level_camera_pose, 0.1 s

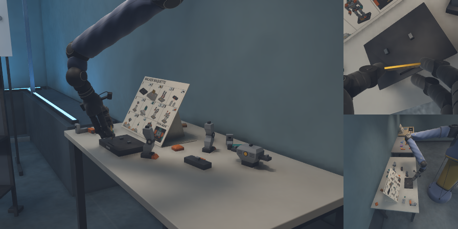R -261 343 1302, 34 86 39, 8 39 -92, 48, tips 0 -36 176, 15 40 178, -15 28 177. Base. Camera 437, 0 21 98, 100 0 0
R435586576534586539508539408048t500500500i500500500m500500500 B500500500

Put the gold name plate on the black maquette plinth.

R434588576538586534520528406033t500508498i500487498
